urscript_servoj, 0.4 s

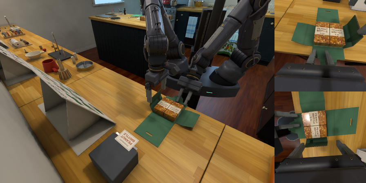R joints 15 22 22 97 -27 66 -52, 461 -234 975, 2 6 -100, 93 -35 0, 110. L joints -60 45 -9 121 -107 27 131, 396 -110 898, 64 -24 -73, -35 -94 0, 30. Torso joints 480. Base. Camera 951 -160 1374, -74 -26 -62, -31 95 -3
servoj([0.2592, 0.3791, 0.3821, 1.6907, -0.4719, 1.1476, -0.9058]) # right
rq_move(0) # right
servoj([-1.0539, 0.7837, -0.1603, 2.1037, -1.8674, 0.4799, 2.2831]) # left
rq_move(187) # left
set_torso([0.480])
set_base([0.000, 0.000, 0.0000])

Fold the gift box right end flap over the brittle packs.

servoj([0.3794, 0.3368, 0.3738, 1.7476, -0.4005, 1.0563, -1.0510]) # right
rq_move(156) # right
servoj([-1.0429, 0.8017, -0.1594, 2.0970, -1.8696, 0.4631, 2.2829]) # left
set_torso([0.479])
set_base([0.000, 0.000, -0.0002])
